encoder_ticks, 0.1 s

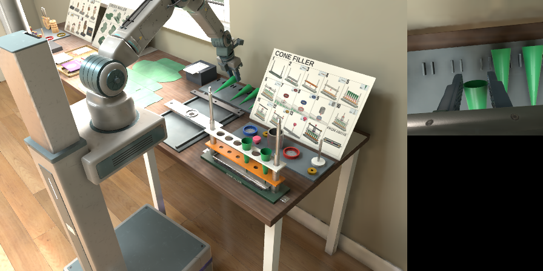R joints -1 58 1 83 -10 19 18, 729 11 81, 35 -4 -94, -12 -99 0, 34. Torso joints 539. Base. Camera -470 -913 832, 59 57 -58, 66 -75 -7
2032,2708,2056,2993,1930,2263,2249,34,539,0,0,2048

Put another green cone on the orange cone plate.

2051,2614,2055,3125,1929,2201,2243,31,539,0,0,2048
